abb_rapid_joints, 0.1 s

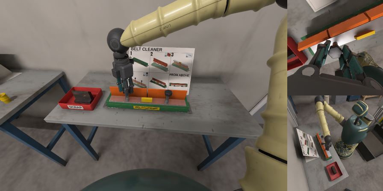R joints 138 22 60 115 129 68 124, 576 39 942, 0 0 -100, -77 -64 0, 37. Torso joints 431. Camera 134 -9 1286, 74 -7 -67, -10 -99 0
MoveAbsJ [137.5,22.0,60.4,114.8,128.5,68.2,123.7], vmax, fine, tool0;
g_MoveTo 37.4;
Set_torso [430.7];

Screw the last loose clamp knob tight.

MoveAbsJ [138.4,21.6,59.6,114.8,129.4,67.7,130.1], vmax, fine, tool0;
g_MoveTo 0.2;
Set_torso [429.7];
